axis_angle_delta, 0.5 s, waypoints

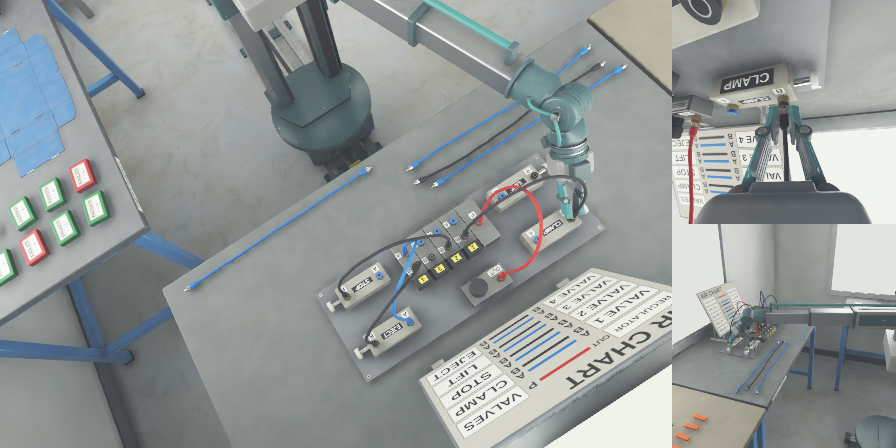R 1030 202 78, 60 -16 -78, 26 97 0, 12. Base. Camera 1158 -244 1066, -36 1 -93, 51 84 -19

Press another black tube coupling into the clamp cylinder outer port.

position: 0.0 0.0 -0.4; rotation: 0.12 0.99 -0.08 0.5; gripper: 0.6
base: 0.0 0.0 0.0
